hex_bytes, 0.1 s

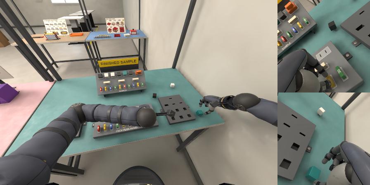R 404 482 337, 0 100 0, -6 0 100, 25, tips 15 19 124, 15 75 125, 7 43 74, -10 40 66, -22 39 60. L 48 492 281, 8 100 1, 9 0 -100, 0, tips 15 -36 124, 16 -58 126, 6 -44 74, -10 -40 66, -22 -39 59. Base. Head 0 45. Camera 554, 0 71 71, 100 0 0

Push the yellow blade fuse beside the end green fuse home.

800800800800800800BC78008008008008008008008008008008008008008008007FF7FE827800800800FFF800800800800800800800800800800800800800800800800800800800800
